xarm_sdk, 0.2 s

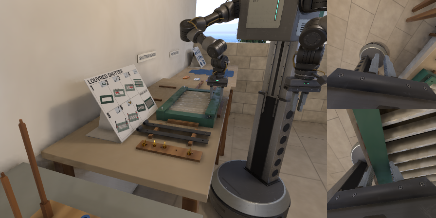R 338 -63 77, 0 0 -100, 71 -70 0, 44. L 302 380 159, 0 0 -100, 84 -54 0, 15. Base. Camera 1086 835 446, -38 -85 -37, -91 41 0
right.set_servo_cartesian([337.8, -63.3, 77.2, 179.9, 0.1, 45.2])
right.set_gripper_position(341)
left.set_servo_cartesian([302.4, 380.0, 158.9, -179.9, 0.1, 57.6])
left.set_gripper_position(116)
base.move(0.0, 0.0, 0.0)

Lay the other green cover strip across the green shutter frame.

right.set_servo_cartesian([340.4, -65.4, 76.6, 179.9, 0.1, 45.2])
right.set_gripper_position(263)
left.set_servo_cartesian([302.4, 379.6, 159.1, -179.9, 0.1, 57.6])
